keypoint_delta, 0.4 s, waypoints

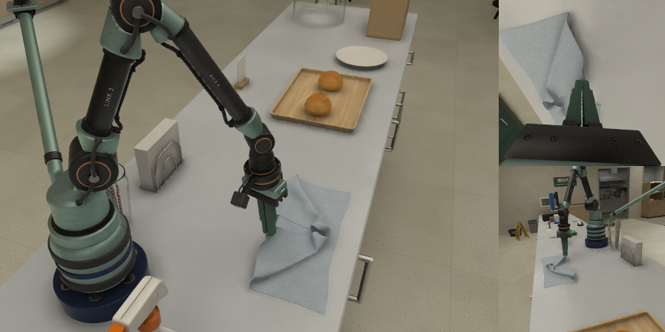R 38 653 644, 10 99 3, -79 6 61, 2. Camera 705, 0 60 80, 100 1 0

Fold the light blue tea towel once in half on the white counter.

R505490496494500502502500498
